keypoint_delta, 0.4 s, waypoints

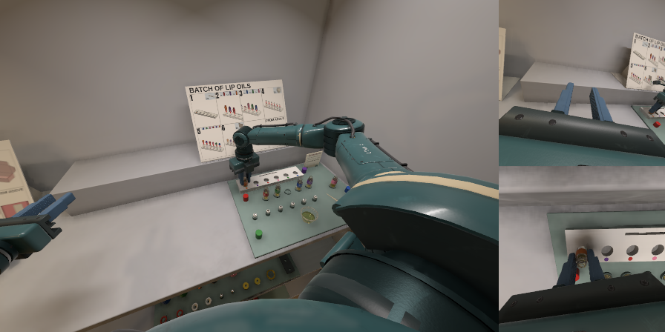R -18 481 519, 0 100 0, 85 0 52, 21. L -435 292 251, -12 14 98, 99 0 13, 32. Base. Head -37 38. Camera 536, 0 61 79, 100 0 0

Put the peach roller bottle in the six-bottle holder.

R500502500491500493509500504 L500500500 B500500500 E501500
